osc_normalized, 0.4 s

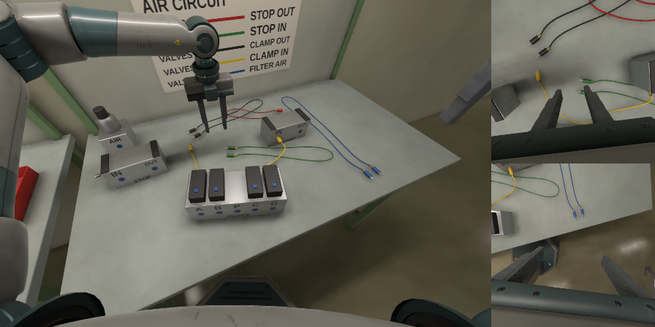R 404 -421 1124, 0 0 -100, 0 -100 0, 128. L 620 108 917, 0 -1 -100, 29 -96 1, 48. Base. Camera 131 0 1319, 63 1 -77, 2 -100 0

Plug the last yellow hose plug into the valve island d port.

[0.000, 0.000, 0.000, 0.000, 0.000, 0.000, -1.00, 0.022, 0.512, -0.147, -0.007, -0.007, -0.066, 0.24, 0.000, 0.000, 0.000]
